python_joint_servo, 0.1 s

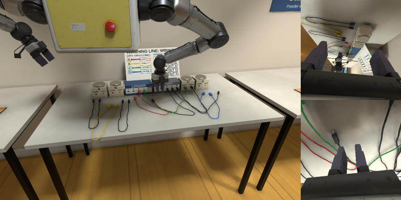R joints 56 56 -109 125 43 -67 65, 285 -243 826, 0 -1 -100, 31 -95 1, 21. L joints 39 111 -76 139 104 -38 -66, 222 384 1029, 8 -46 -88, 99 17 0, 94. Torso joints 432. Base. Camera -706 -210 1270, 88 3 -47, 2 -100 -2
right.servo_j([0.970, 0.973, -1.897, 2.184, 0.754, -1.171, 1.136])
right.gripper.move(0.021)
left.servo_j([0.676, 1.935, -1.327, 2.434, 1.822, -0.669, -1.154])
left.gripper.move(0.094)
torso.move(0.432)
base.move(0.000, 0.000, 0.000)

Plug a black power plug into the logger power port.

right.servo_j([0.931, 0.891, -1.904, 2.202, 0.700, -1.225, 1.209])
left.servo_j([0.675, 1.934, -1.329, 2.434, 1.820, -0.667, -1.154])
